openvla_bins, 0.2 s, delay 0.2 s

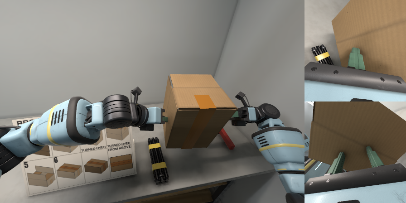R 250 53 469, -100 0 -6, -6 14 99, 60. L 47 70 457, 66 21 72, 75 -14 -64, 0. Base. Head 0 34. Camera 1361, 0 -83 -56

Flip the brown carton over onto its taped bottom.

131 127 130 151 126 111 139 130 128 130 128 126 127 0 128 128 128 128 128
